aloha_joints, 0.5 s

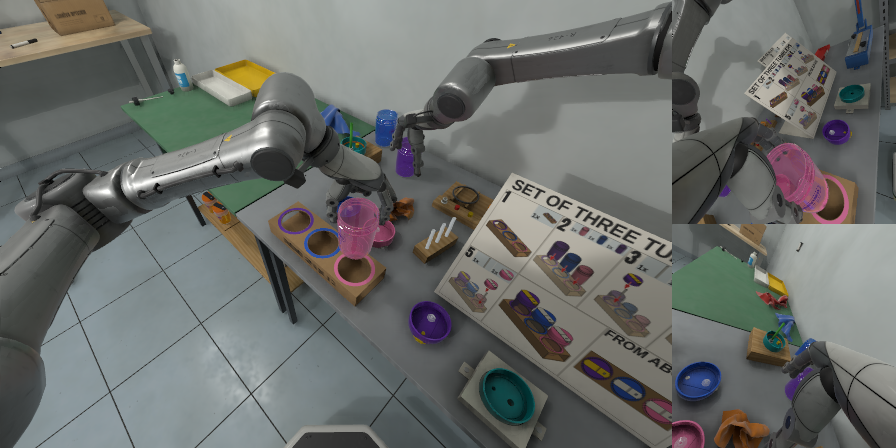R joints 101 56 -110 83 -91 35 -141, 726 -174 184, 0 0 -100, 97 26 0, 96, tips 9 -5 134, 25 106 137, 7 107 136, -10 43 71. L joints 63 37 -51 126 75 -75 11, 498 -43 213, 1 0 -100, -11 99 0, 69, tips 12 -8 134, 26 -93 135, 7 -92 136, -11 -46 60. Torso joints 731. Base. Camera 135 -1 607, 66 0 -75, 0 -100 0
[1.100, 0.642, -0.882, 2.207, 1.311, -1.304, 0.185, 0.66, 0.012, -0.008, 0.134, 0.026, -0.093, 0.135, 0.007, -0.092, 0.136, -0.011, -0.046, 0.060, 1.755, 0.978, -1.914, 1.457, -1.582, 0.604, -2.460, 0.93, 0.009, -0.005, 0.134, 0.025, 0.106, 0.137, 0.007, 0.107, 0.136, -0.010, 0.043, 0.071, 0.731, 0.000, 0.000, 0.000]

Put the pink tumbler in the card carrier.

[1.015, 0.627, -0.942, 2.199, 1.225, -1.253, 0.134, 0.52, 0.012, -0.027, 0.133, 0.025, -0.083, 0.135, 0.007, -0.084, 0.135, -0.011, -0.045, 0.061, 1.755, 0.978, -1.915, 1.458, -1.583, 0.604, -2.459, 0.93, 0.009, -0.006, 0.134, 0.026, 0.111, 0.135, 0.007, 0.108, 0.136, -0.010, 0.043, 0.071, 0.731, 0.000, 0.000, 0.000]
